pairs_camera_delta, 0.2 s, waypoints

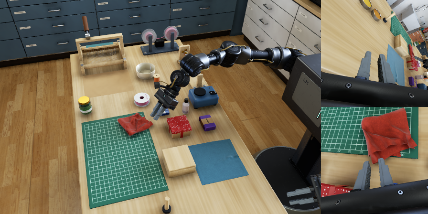R -27 41 1350, -55 81 20, -55 -53 65, 18. L 440 304 975, -90 29 32, -25 -95 16, 16. Camera 1816, 0 -73 -68

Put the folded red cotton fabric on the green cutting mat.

R: position x=-1 y=-1 z=+0 grip=+10 | L: position x=+0 y=+0 z=+0 rotation rx=-0.3 ry=+0.2 rz=-0.1
